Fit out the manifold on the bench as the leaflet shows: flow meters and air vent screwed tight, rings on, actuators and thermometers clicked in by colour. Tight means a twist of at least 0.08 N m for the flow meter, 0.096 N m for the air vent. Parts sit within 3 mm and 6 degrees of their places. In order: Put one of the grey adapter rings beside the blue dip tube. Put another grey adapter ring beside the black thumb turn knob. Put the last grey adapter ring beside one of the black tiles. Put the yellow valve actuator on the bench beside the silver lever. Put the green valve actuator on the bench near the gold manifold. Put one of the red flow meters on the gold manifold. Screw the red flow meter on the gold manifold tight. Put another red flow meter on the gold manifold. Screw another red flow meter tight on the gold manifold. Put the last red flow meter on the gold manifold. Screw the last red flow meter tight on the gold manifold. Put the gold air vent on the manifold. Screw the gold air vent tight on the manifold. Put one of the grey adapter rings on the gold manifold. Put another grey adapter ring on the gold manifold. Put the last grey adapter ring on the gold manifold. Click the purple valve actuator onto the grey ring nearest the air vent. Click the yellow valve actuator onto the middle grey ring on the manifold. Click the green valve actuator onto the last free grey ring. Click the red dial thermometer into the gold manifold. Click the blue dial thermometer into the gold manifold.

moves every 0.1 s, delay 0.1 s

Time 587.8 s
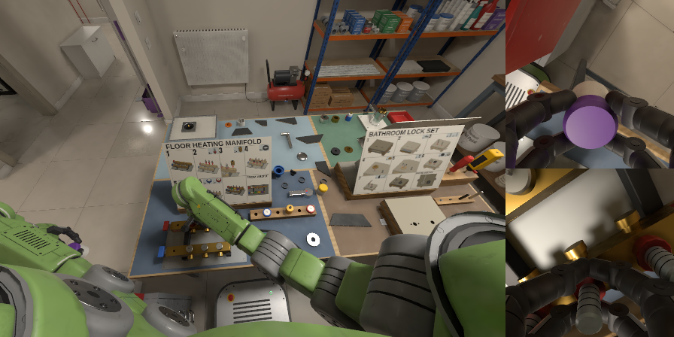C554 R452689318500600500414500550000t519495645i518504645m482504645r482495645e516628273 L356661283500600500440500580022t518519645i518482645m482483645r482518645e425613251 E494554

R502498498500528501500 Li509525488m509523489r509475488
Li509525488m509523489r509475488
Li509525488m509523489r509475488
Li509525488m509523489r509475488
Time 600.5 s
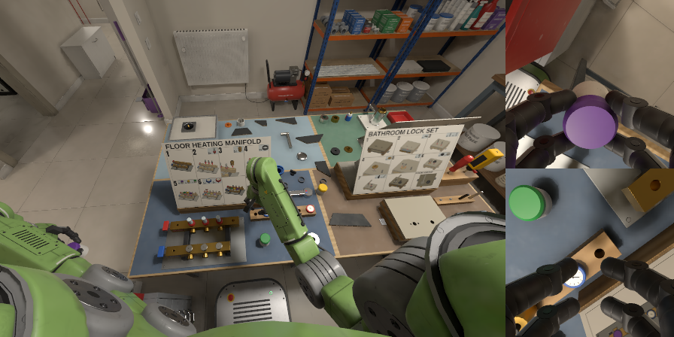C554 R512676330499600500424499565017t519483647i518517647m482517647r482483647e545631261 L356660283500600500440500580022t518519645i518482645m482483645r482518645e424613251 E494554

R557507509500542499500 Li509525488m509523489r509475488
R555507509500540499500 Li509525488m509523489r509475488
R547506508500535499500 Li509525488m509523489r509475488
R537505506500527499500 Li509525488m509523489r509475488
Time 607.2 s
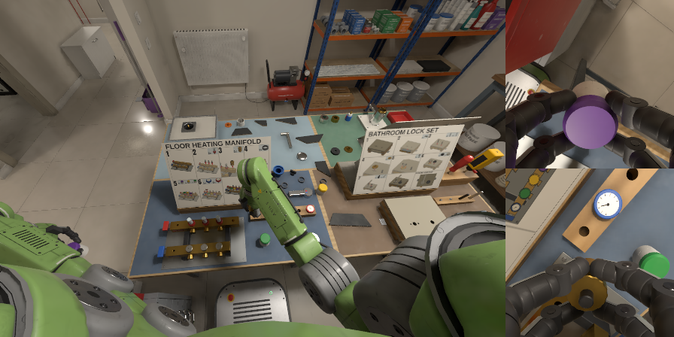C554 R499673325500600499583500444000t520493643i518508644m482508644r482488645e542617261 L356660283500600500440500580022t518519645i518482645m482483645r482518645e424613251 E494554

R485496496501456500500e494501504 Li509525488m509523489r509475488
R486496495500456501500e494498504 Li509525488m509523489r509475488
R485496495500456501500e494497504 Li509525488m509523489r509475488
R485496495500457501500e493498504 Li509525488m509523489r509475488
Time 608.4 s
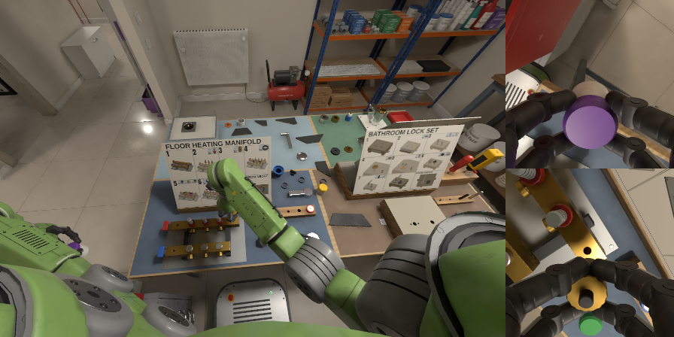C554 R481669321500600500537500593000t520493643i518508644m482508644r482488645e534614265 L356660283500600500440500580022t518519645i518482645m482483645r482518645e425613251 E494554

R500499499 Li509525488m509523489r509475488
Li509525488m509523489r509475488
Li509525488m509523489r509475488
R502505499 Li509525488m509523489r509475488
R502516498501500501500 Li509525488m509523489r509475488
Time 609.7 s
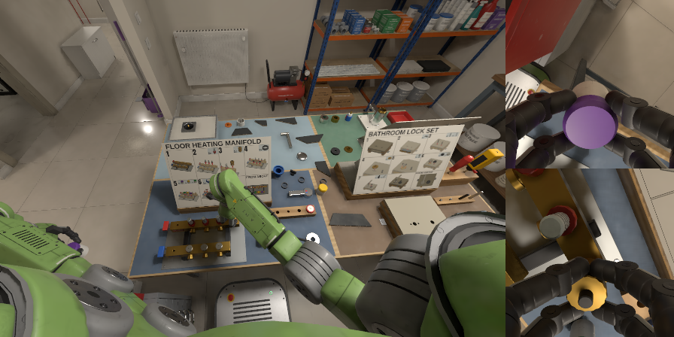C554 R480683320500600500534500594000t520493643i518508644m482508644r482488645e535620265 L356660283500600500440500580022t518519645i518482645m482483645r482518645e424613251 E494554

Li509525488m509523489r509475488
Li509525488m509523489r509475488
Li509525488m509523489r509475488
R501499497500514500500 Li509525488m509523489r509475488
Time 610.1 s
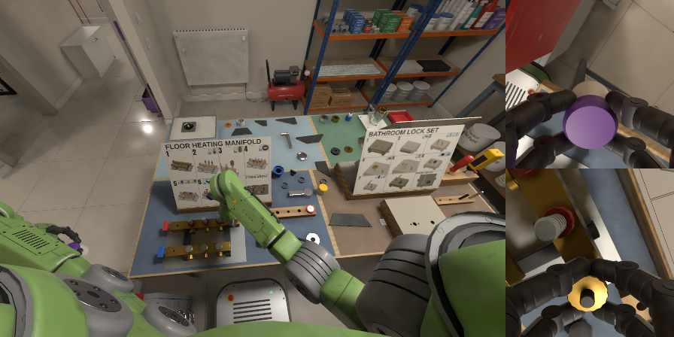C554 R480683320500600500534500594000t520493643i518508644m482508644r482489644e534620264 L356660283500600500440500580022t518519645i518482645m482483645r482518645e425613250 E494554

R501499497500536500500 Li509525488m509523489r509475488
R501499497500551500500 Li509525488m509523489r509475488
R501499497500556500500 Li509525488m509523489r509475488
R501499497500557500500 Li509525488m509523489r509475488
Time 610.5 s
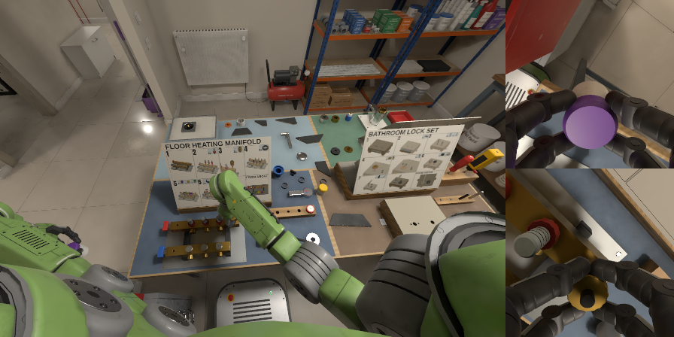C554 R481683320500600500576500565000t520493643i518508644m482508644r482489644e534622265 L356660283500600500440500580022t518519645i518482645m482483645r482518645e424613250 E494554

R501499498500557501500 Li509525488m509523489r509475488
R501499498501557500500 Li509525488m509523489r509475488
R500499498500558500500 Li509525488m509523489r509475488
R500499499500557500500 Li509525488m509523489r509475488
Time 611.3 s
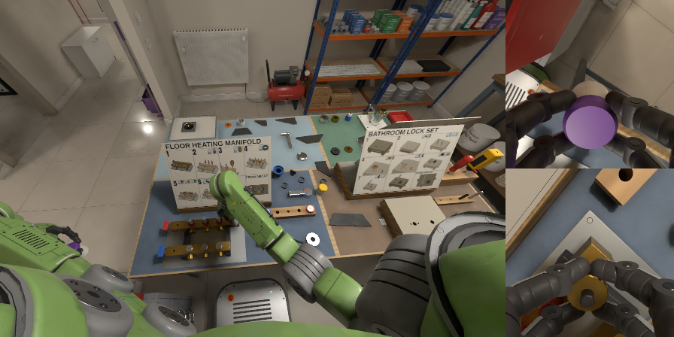C554 R481684320500600499562500421000t521493643i518508644m482508644r482489644e534629265 L356660283500600500440500580022t518519645i518482645m482483645r482518645e424613251 E494554

R501499500500557499500 Li509525488m509523489r509475488
R501499500500557499500 Li509525488m509523489r509475488
R502499500500556500500 Li509525488m509523489r509475488
R502499500500556500500 Li509525488m509523489r509475488
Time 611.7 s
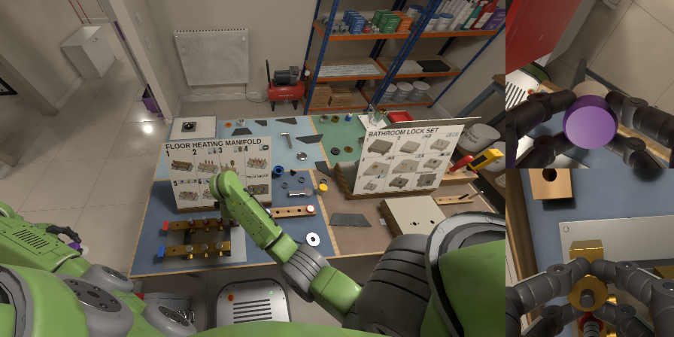C554 R480684320500600499486499401000t520493643i518508644m482508644r482489644e534631266 L356660283500600500440500580022t518519645i518482645m482483645r482518645e425613251 E494554

R502499500500557500500 Li509525488m509523489r509475488
R503499500500557500500e499502501 Li509525488m509523489r509475488
R503499500500557500500t498511494i500477487m500479488 Li509525488m509523489r509475488
R503499499500557500500 Li509525488m509523489r509475488
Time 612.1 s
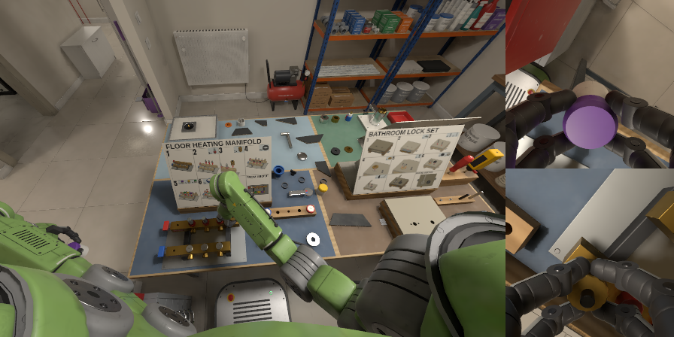C554 R480684320499600500419499442000t520494643i518508644m482509644r482489644e534633265 L356660283500600500440500580022t518519645i518482645m482483645r482518645e425613251 E494554

R503499499500557500500 Li509525488m509523489r509475488
R503499499499557500500 Li509525488m509523489r509475488
R504499499499556500500 Li509525488m509523489r509475488
R504499498499556500500r500524487 Li509525488m509523489r509475488
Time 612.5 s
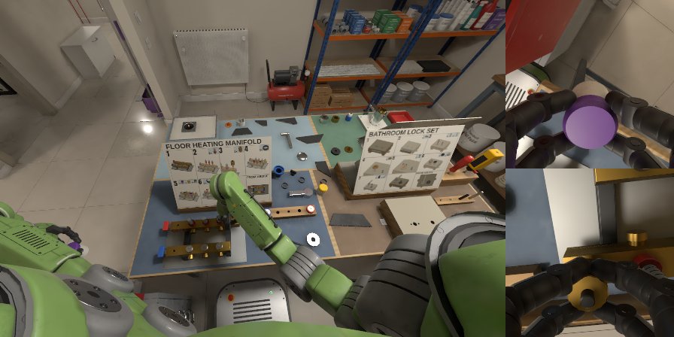C554 R480684320500600500402500518000t521494643i518508644m482509644r482489644e534636266 L356660283500600500440500580022t518519645i518482645m482483645r482518645e425613250 E494554

R503500498500557500500 Li509525488m509523489r509475488
R503500498500557500500 Li509525488m509523489r509475488
R503499498500556500500 Li509525488m509523489r509475488
R503499497499543500500 Li509525488m509523489r509475488
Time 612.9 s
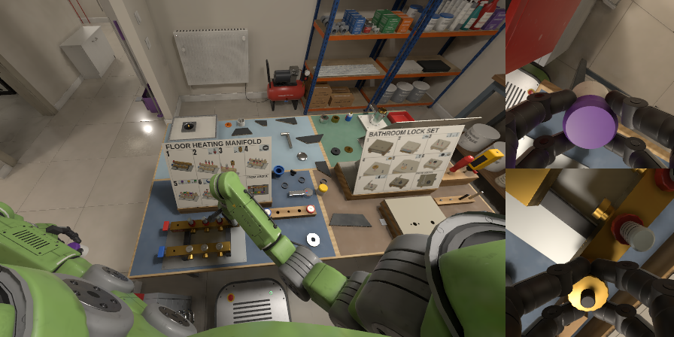C554 R480684320500600500445499583000t521494643i518508644m482509644r482489644e533638266 L356660283500600500440500580022t518519645i518482645m482483645r482518645e425613250 E494554

R503499497500521500500 Li509525488m509523489r509475488
R503499497500506501500 Li509525488m509523489r509475488
Li509525488m509523489r509475488
Li509525488m509523489r509475488
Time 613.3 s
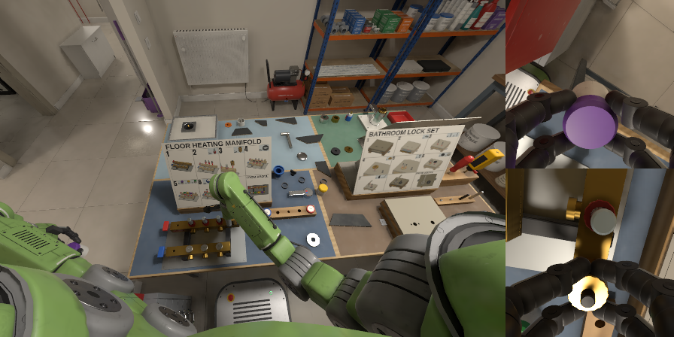C554 R481684320499600500472499596000t521494643i518508644m482509644r482489644e534639265 L356660283500600500440500580022t518519645i518482645m482483645r482518645e425613250 E494554

R502499499500500500500 L501496498i509525488m509523489r509475488
Li509525488m509523489r509475488
Ri500478488m500479489r500523488 Li509525488m509523489r509475488
L502499499i509525488m509523489r509475488
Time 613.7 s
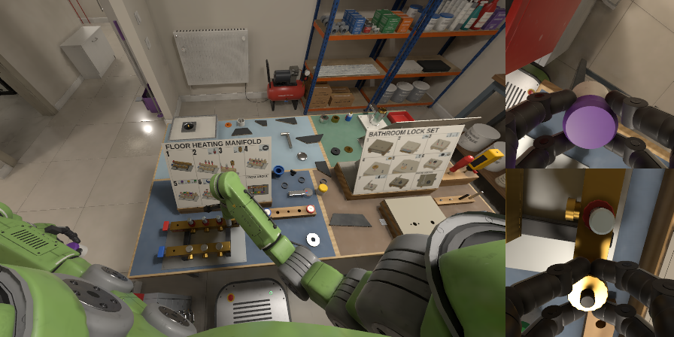C554 R480684321500600501472499596000t521494643i518508644m482509644r482489644e533639266 L356660283500600500440500580022t518519645i518482645m482483645r482518645e425612251 E494554

Li509525488m509523489r509475488
R501499499500500500500 L502496499i509525488m509523489r509475488
Li509525488m509523489r509475488
Li509525488m509523489r509475488
Li509525488m509523489r509475488
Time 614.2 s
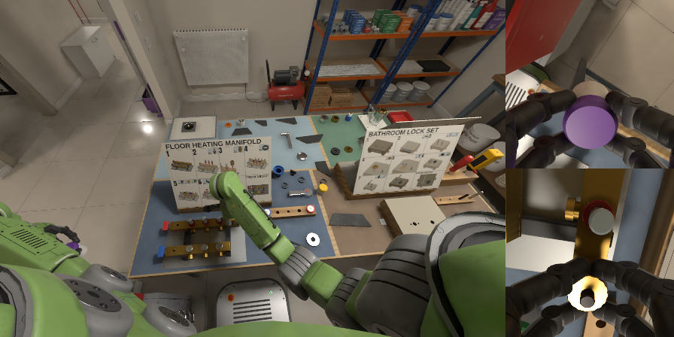C554 R480684321500600500472500596000t521494643i518508644m482509644r482489644e533638266 L356659283500600500440500580022t518519645i518482645m482483645r482518645e425612251 E494554

Rt499510495i500479489m500481490r500522489 Li509525488m509523489r509475488
Rt499503498i500488494m500489495r500514494 Li509525488m509523489r509475488
Rt498493502i500503500m500503501r500500499 Li509525488m509523489r509475488
Rt498487503i500511502m500511503r500492502 Li509525488m509523489r509475488
Rt497486503i500512502m500512503r500491502 Li509525488m509523489r509475488
Rt498487503i500512502m500512502r500491502 Li509525488m509523489r509475488
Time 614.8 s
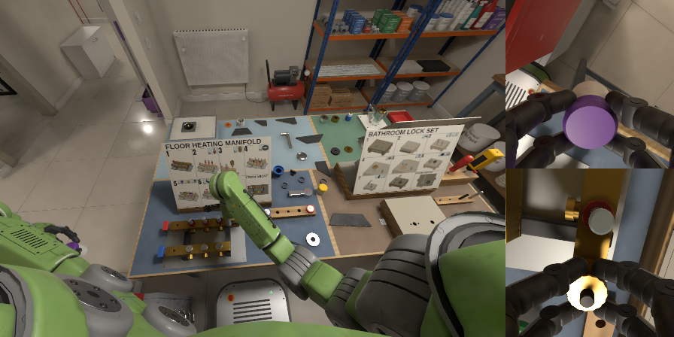C554 R480684321500600500472500596012t520486645i518513645m482514645r482485645e533638266 L356659283500600500440500580022t518519645i518482645m482483645r482518645e424612251 E494554

Rt499494501i500506501m500505501 Li509525488m509523489r509475488
Rt500500501i500501500m500501500r500499500 Li509525488m509523489r509475488
R501497499500492500500t500502500i500499500r500501500 Li509525488m509523489r509475488
R502493499500471500500 Li509525488m509523489r509475488
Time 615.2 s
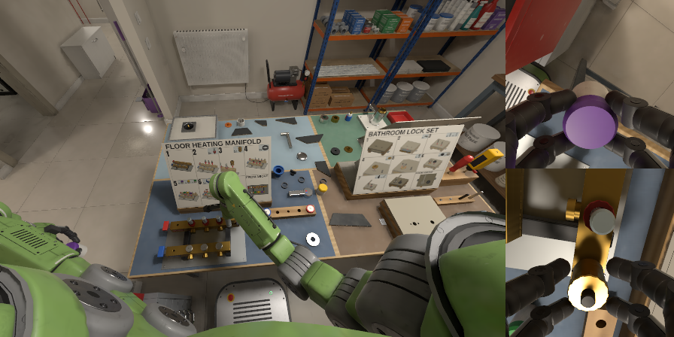C554 R480684321500600500471500596027t518478647i518521646m482521647r482478647e533638267 L356659283500600500440500580022t518519645i518482645m482483645r482518645e424612251 E494554

R502490499500453500500m500499500 Li509525488m509523489r509475488
R501492499500443500500r500501500 Li509525488m509523489r509475488
R501495499500440500500 Li509525488m509523489r509475488
R501498499500440500500 Li509525488m509523489r509475488
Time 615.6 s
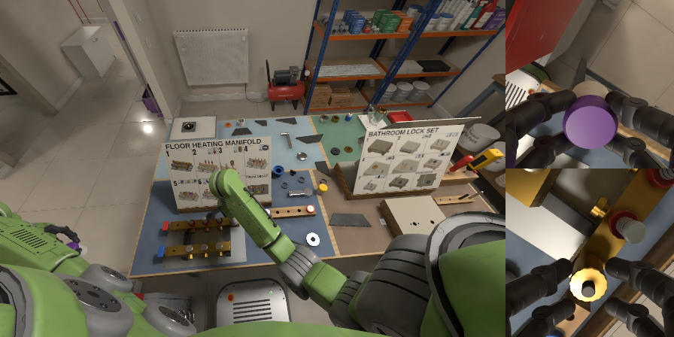C554 R480681321500600500418500558025t518479647i518520646m482520647r482480647e533636267 L356659283500600500440500580022t518519645i518482645m482483645r482518645e424612251 E494554

R501499499500440500500 Li509525488m509523489r509475488
R501499499500440500500 Li509525488m509523489r509475488
R501499499500440500500 Li509525488m509523489r509475488
R501499499500439500500 Li509525488m509523489r509475488
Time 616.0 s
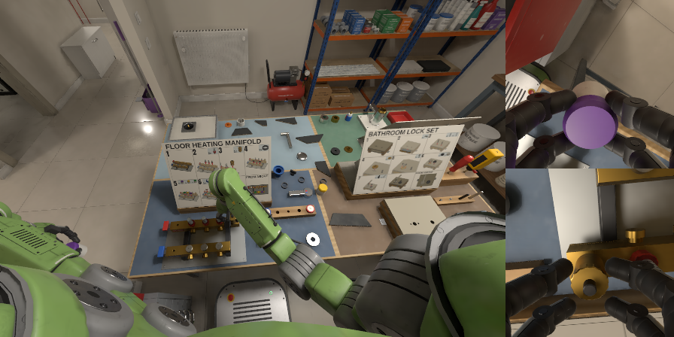C554 R480680321500600499403500476025t518480647i518520646m482520647r482480647e533633266 L356659283500600500440500580022t518519645i518482645m482483645r482518645e424612251 E494554

R501499499500440500500 Li509525488m509523489r509475488
R501500499500440500500 Li509525488m509523489r509475488
R501500499501440500500 Li509525488m509523489r509475488
R501499499501440500500e501489498 Li509525488m509523489r509475488
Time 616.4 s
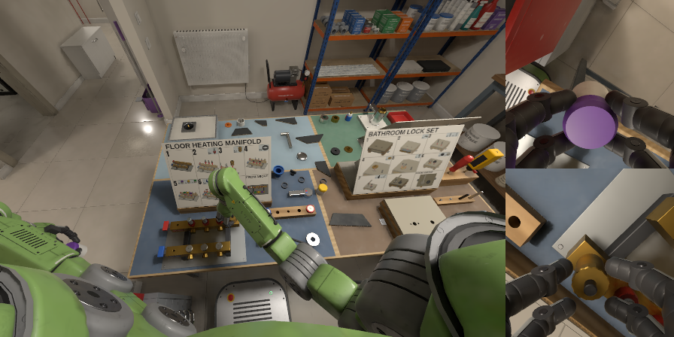C554 R480680321500600499455499411025t518480647i518520646m482520647r482480647e533630266 L356659283500600500440500580022t518519645i518482645m482483645r482518645e424612251 E494554

R501499499500440500500 Li509525488m509523489r509475488
R501499499500440500500 Li509525488m509523489r509475488
R501500499500440500500 Li509525488m509523489r509475488
R501499499500440500500 Li509525488m509523489r509475488
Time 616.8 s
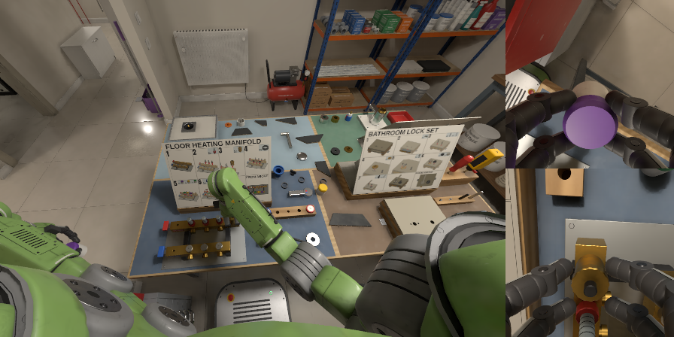C554 R480680321501600500538499407025t518480647i518520646m482520647r482480647e533626266 L356659283500600500440500580022t518519645i518482645m482483645r482518645e424612251 E494554

R501499499500439500500 Li509525488m509523489r509475488
R501499499500439501500 Li509525488m509523489r509475488
R501499499500440501500 Li509525488m509523489r509475488
R502500499500440500500 Li509525488m509523489r509475488
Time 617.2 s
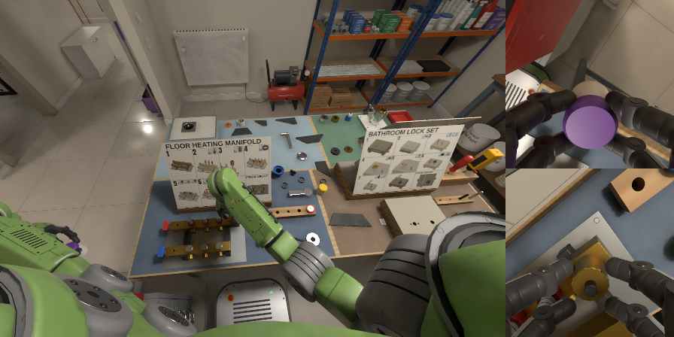C554 R480680321500600500595500469025t518480647i518520646m482520647r482480647e534623265 L356659283500600500440500580022t518519645i518482645m482483645r482518645e424612251 E494554

R502500499500440500500 Li509525488m509523489r509475488
R501500499500440500500 Li509525488m509523489r509475488
R501501500500440501500 Li509525488m509523489r509475488
R501506499500440501500 Li509525488m509523489r509475488
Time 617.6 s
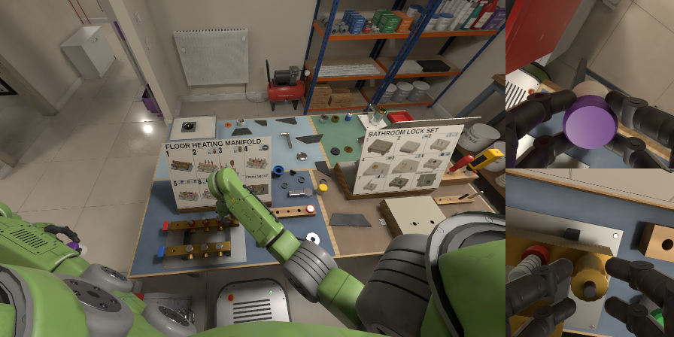C554 R480681321501600500586499551025t518480647i518520646m482520647r482480647e534620265 L356659283500600500440500580022t518519645i518482645m482483645r482518645e424612251 E494554

R501509499501445501500 Li509525488m509523489r509475488
R501508499501466500500 Li509525488m509523489r509475488
R501502500500487500500 Li509525488m509523489r509475488
Li509525488m509523489r509475488
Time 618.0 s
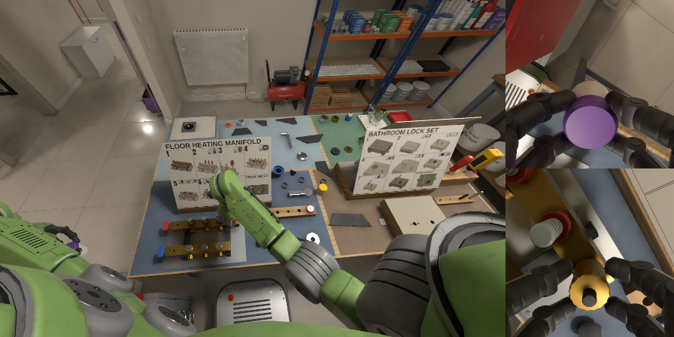C554 R480684321500600501540499592025t518480647i518520646m482520647r482480647e534620265 L356659283500600500440500580022t518519645i518482645m482483645r482518645e424612251 E494554

R501499499 Li509525488m509523489r509475488
Li509525488m509523489r509475488
Li509525488m509523489r509475488
Li509525488m509523489r509475488
R502499498 Li509525488m509523489r509475488
Li509525488m509523489r509475488
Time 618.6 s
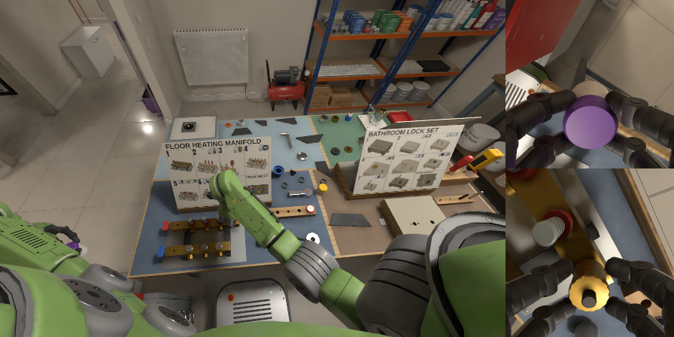C554 R480683321500600500539500592025t518480647i518520646m482520647r482480647e534620265 L356659283500600500440500580022t518519645i518482645m482483645r482518645e424612251 E494554

Li509525488m509523489r509475488
Li509525488m509523489r509475488
Rt500501500 Li509525488m509523489r509475488
Rt500506500i500496500m500495500r500505500 Li509525488m509523489r509475488
Li509525488m509523489r509475488
Rt500506500i500495500m500495500r500505500 Li509525488m509523489r509475488
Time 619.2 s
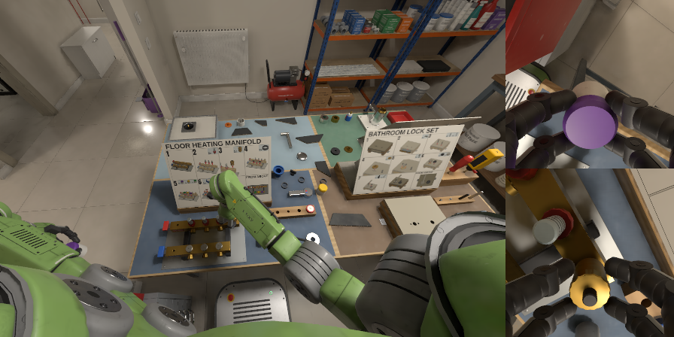C554 R480683320500600500539500592018t518484647i518518646m482517647r482483647e534620265 L356659283500600500440500580022t518519645i518482645m482483645r482518645e424612251 E494554

Rt500504500i500495500m500495500r500505500 Li509525488m509523489r509475488
Rt500501500i500495500 Li509525488m509523489r509475488
Rt500507497i500492497m500491497r500508497 Li509525488m509523489r509475488
Rt500514493i500483492m500482491r500518491 Li509525488m509523489r509475488
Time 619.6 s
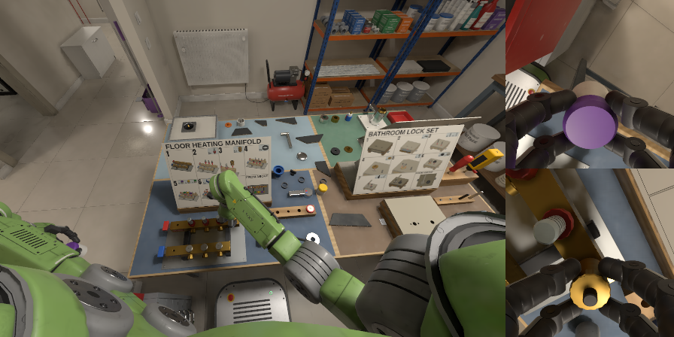C554 R480683320500600500539500592012t518486647i518514647m482514647r482487647e534620265 L356659283500600500440500580022t518519645i518482645m482483645r482518645e424612251 E494554

Rt500517492i500479490m500478489r500522489 Li509525488m509523489r509475488
R501499499501514500500t500513494i500483492m500483492r500517492 Li509525488m509523489r509475488
R501498499501535500500 Li509525488m509523489r509475488
R501498499500550500500t499510495m500485493r500515493 Li509525488m509523489r509475488
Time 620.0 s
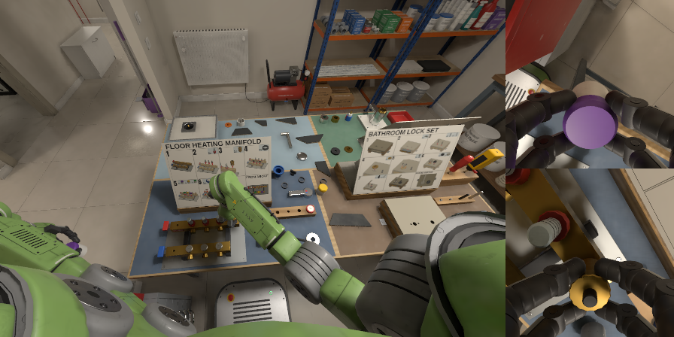C554 R480684320500600501559499581006t519490645i518512645m482510645r482490645e534621264 L356659283500600500440500580022t518519645i518482645m482483645r482518645e424612251 E494554

R501498500500556500500t499512495i500482492m500483492r500517492 Li509525488m509523489r509475488
R501498500500556500500t499513493i500480490m500481490r500519490e499503501 Li509525488m509523489r509475488
R501498499500556500500t499515493i500478489m500479489r500521489 Li509525488m509523489r509475488
R501498499500556500500t499514493i500479489 Li509525488m509523489r509475488
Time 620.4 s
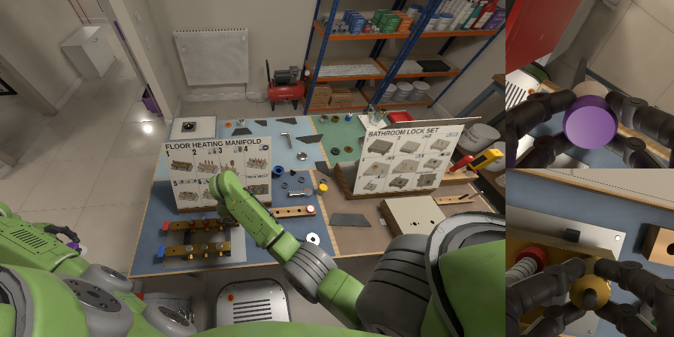C554 R480684320501600500599499515005t519490645i518511645m482510645r482490645e534623265 L356659283500600500440500580022t518519645i518482645m482483645r482518645e424612251 E494554

R501498500501556500500m500480490 Li509525488m509523489r509475488
R501498500501556500500 Li509525488m509523489r509475488
R501498499500556500500t499513494i500481490m500481491r500519490 Li509525488m509523489r509475488
R501498500500556500500 Li509525488m509523489r509475488
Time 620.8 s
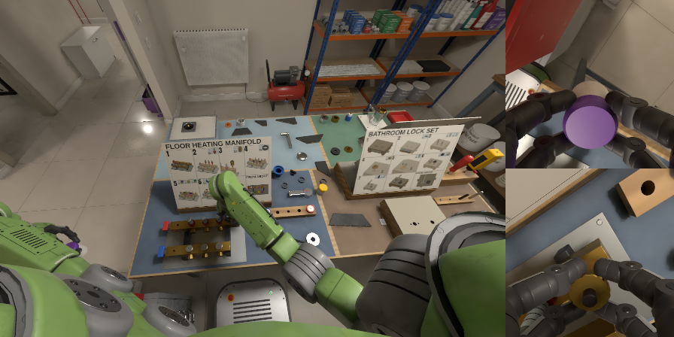C554 R480684320501600500580500440005t519490645i518511645m482510645r482490645e534626265 L356659283500600500440500580022t518519645i518482645m482483645r482518645e424612251 E494554

R501498500500556500500 Li509525488m509523489r509475488
R501498499500556500500 Li509525488m509523489r509475488
R502498499500556500500t499512494i501482491m501482491r501518491 Li509525488m509523489r509475488
R502498499500556500500 Li509525488m509523489r509475488
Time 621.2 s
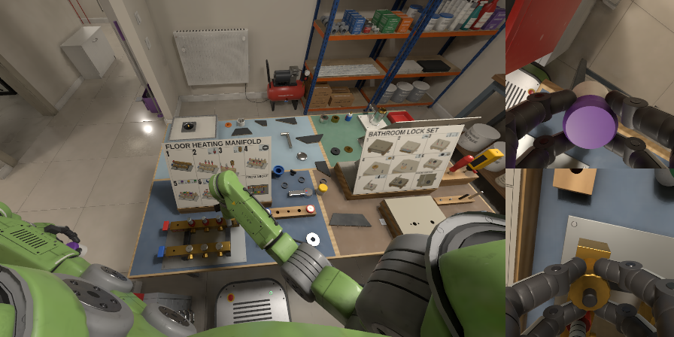C554 R480684320500600499513499401005t519490645i518511645m482510645r482490645e534629265 L356659283500600500440500580022t518519645i518482645m482483645r482518645e425612251 E494554

R501498499500556500500i501482491m501483491r501518491 Li509525488m509523489r509475488
R501498499500556500500 Li509525488m509523489r509475488
R502498499500556500500 Li509525488m509523489r509475488
R502498499500556500500 Li509525488m509523489r509475488
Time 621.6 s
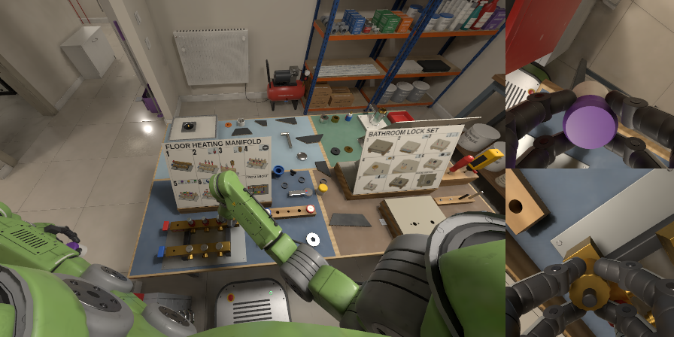C554 R480684320500600499438500422005t520490645i518511645m482510645r482490645e534632266 L356659283500600500440500580022t518519645i518482645m482483645r482518645e425612251 E494554

R501498499500556500500 Li509525488m509523489r509475488
R501498499500556500500 Li509525488m509523489r509475488
R501498499500556500500t498511495i501482491m501483492r501518492e499502501 Li509525488m509523489r509475488
R501498499500556500500i501482491m501483492r501518492 Li509525488m509523489r509475488
